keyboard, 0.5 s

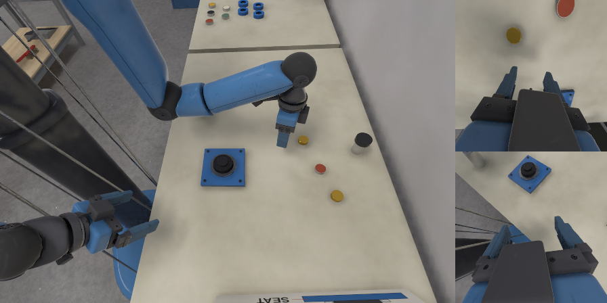R -240 507 187, 48 71 51, 73 0 -68, 94. L 127 560 426, 0 100 0, -34 -1 -94, 57. Base. Camera 634, -6 83 56, 100 7 0

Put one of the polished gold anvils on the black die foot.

L> d64 f24 w24
